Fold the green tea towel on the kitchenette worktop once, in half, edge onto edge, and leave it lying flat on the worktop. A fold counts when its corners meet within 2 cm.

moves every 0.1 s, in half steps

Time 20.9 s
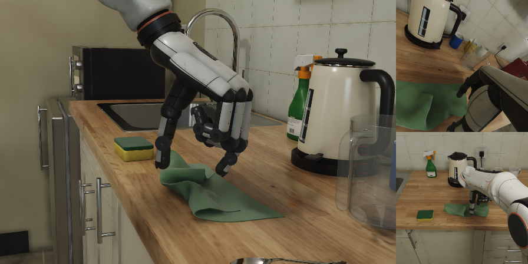C512 R509547411491600500598509482056t519498677i530589679m509562606r486557594l470556585e403446350

hold
R526510493500508498500
R551516482498516498500
R560518478498520498500
R555518481499518496500
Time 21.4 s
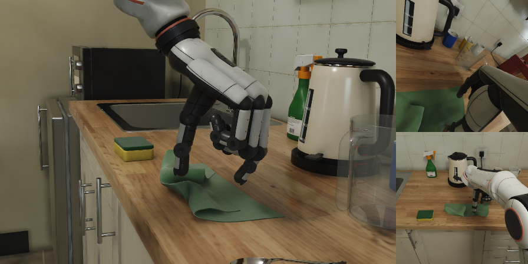C512 R517549407492600501596508472055t519498677i530588678m509562606r486557594l470556585e408449352

R557528481499512496500
R558540486
R540540494
R518532502
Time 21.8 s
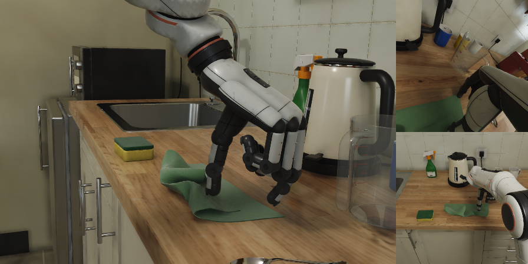C512 R528556403493600501594507467055t519498677i530588678m509562606r486557594l470556585e416455355

R503522505
R499518504
hold
hold
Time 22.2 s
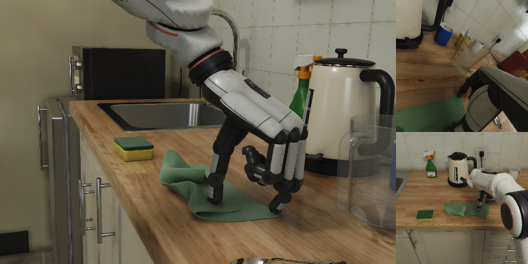C512 R529558403494600501594506467055t519498677i530588678m509562606r486557594l470556585e417455356

R500510502
R497512504i501501499
hold
hold
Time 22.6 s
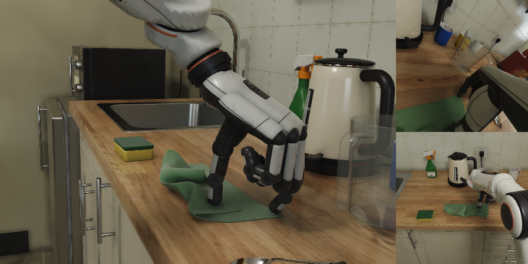C512 R528559403494600501594506467056t519498677i530588677m509562606r486557594l470556585e417455355

hold
Ri501500501
Rt502513500i500498501
Rt504531501i499495501
R499510504t502530502
Rt501523502i498496500
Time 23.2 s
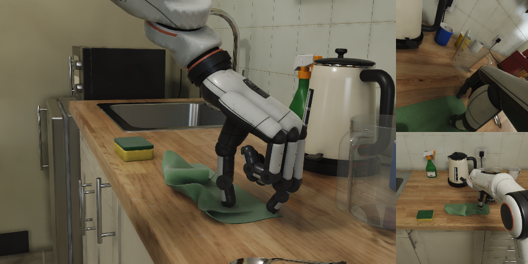C512 R528558403494600501594506467029t522522679i530584678m509562606r486557594l470556585e417455356

Rt502522500i499500499
Rt503523499i500503500
Rt504525498i501504500
Rt503519498
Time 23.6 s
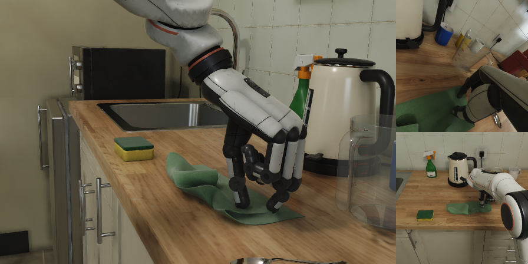C512 R528558403493600501594507467007t524546678i529587678m509562606r486557594l470556585e417455355

hold
hold
hold
hold
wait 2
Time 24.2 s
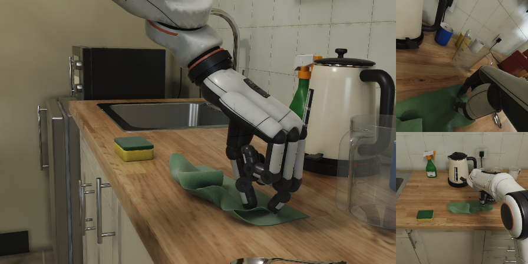C512 R528558403494600501594506467001t525553677i530588678m509562606r486557594l470556585e417455355

R500498500
R500478502498502500500
R491448514498510500500
R477430532498520500500
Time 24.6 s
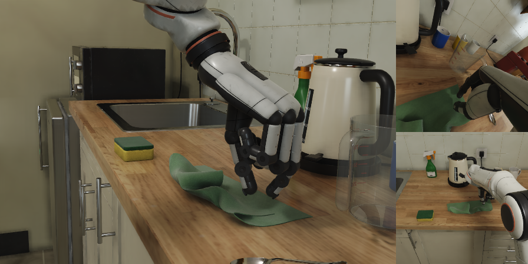C512 R527550404494600501592506462000t525554677i530588678m509562606r486557594l470556585e415454355

R464440556498528498500
R461464569496530497500
R473488550496520499500
R492500521
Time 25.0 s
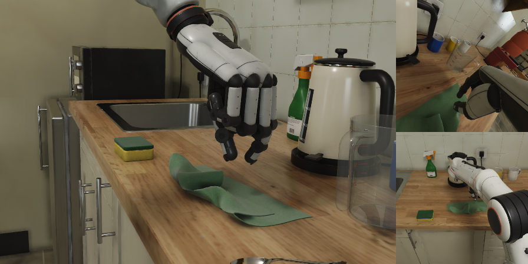C512 R520543414497600501584503446000t525554677i530588678m509562606r486557594l470556585e413456362

hold
hold
Ri500501500
Rt500493501i500509502m500500505r500499501
Rt498472504i501529504m499504528r500497516l501497507
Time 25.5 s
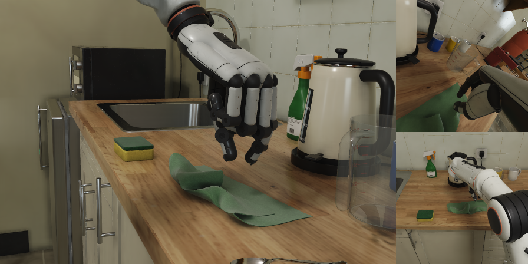C512 R520543414496600501584504446000t525554677i530588678m509562606r486557594l470556585e413456362

Rt497449502i500545502m497534559r498511552l501500536
Rt497445499i500545498m497567563r496561575l496532564
Rt498456494i499529496m498580541r496592558l487581556
R501502504i500516496r498580524l489583526
